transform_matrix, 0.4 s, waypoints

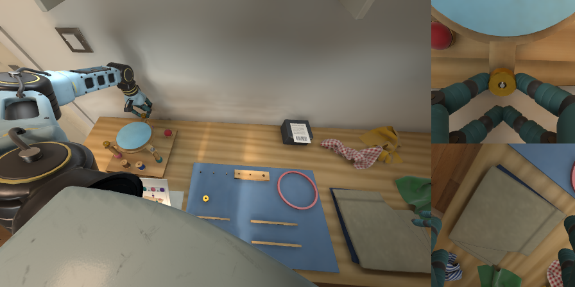R 378 -439 283, 0 0 -100, 50 87 0, 112, tips 19 -66 131, 19 66 131, -19 66 131, -19 -66 131. L 432 597 138, 8 3 -100, -39 92 0, 19, tips 19 17 130, 19 -18 131, -19 -5 130, -19 5 130. Base. Head 29 57. Camera 114 34 717, 47 26 -84, 48 -88 0
right matrix: -0.868 0.497 0.003 0.378 0.497 0.868 0.003 -0.439 -0.002 0.004 -1.000 0.283; gripper: 0.112; thumb: 0.019 -0.066 0.131; index: 0.019 0.066 0.131; middle: -0.019 0.066 0.131; ring: -0.019 -0.066 0.131
left matrix: -0.917 -0.392 0.080 0.432 -0.390 0.920 0.033 0.597 -0.087 -0.001 -0.996 0.138; gripper: 0.019; thumb: 0.019 0.017 0.130; index: 0.019 -0.018 0.131; middle: -0.019 -0.005 0.130; ring: -0.019 0.005 0.130
base: 0.000 0.000 0.000
head: 0.500 1.000

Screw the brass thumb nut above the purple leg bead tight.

right matrix: -0.868 0.497 0.004 0.378 0.497 0.868 0.003 -0.439 -0.002 0.004 -1.000 0.283
left matrix: -0.939 -0.334 0.083 0.432 -0.333 0.943 0.028 0.596 -0.087 -0.001 -0.996 0.138; gripper: 0.004; thumb: 0.019 -0.005 0.120; index: 0.019 0.015 0.113; middle: -0.019 0.024 0.110; ring: -0.019 -0.023 0.110
head: 0.499 0.998
